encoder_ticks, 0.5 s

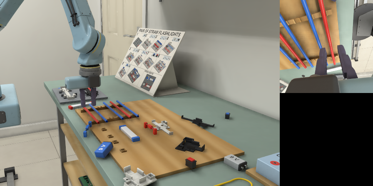R joints 20 35 -21 124 22 30 18, 394 -245 61, 0 0 -100, -100 0 0, 22. Torso joints 526. Base. Camera 155 -1092 333, 42 87 -27, 90 -44 0
2273,2444,1808,3462,2295,2384,2256,22,526,0,0,2048

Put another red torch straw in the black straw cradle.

2281,2457,1815,3460,2299,2376,2248,16,526,0,0,2048
